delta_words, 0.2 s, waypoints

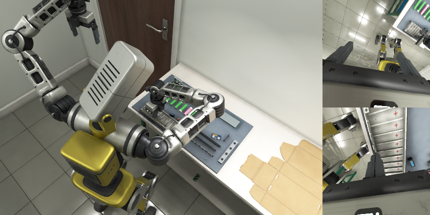R -19 1016 700, -8 99 -9, 66 12 74, 0. L -324 628 854, 0 100 0, 90 0 -44, 110. Base. Camera 1076, 1 80 60, 100 -2 0

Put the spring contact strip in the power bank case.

R right 1 down 3 away 1 open 1 L right 0 B499500500
